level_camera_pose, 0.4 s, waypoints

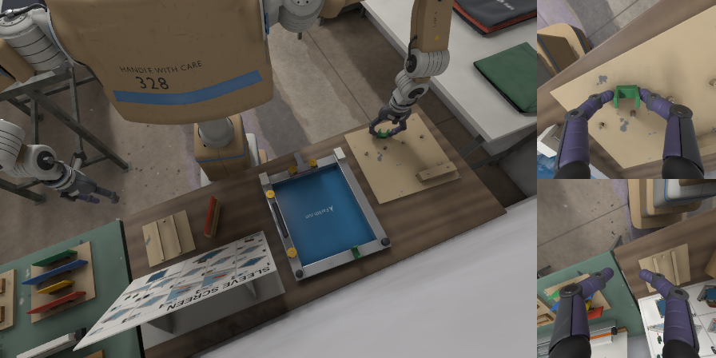R -514 674 252, 0 100 0, 100 0 -3, 37, tips 0 -27 146, 0 26 146. L 347 804 527, 0 100 0, 99 0 -11, 35, tips 0 25 146, 0 -26 146. Base. Camera 836, -6 91 41, 100 7 0
R371669313500600500600500497037t500500500i500500500 L587701382500600500599500489035t500500500i500500500 B500500500

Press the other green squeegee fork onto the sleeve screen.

Ri500501501 L587702382500600500599500489013t500484495i500522493
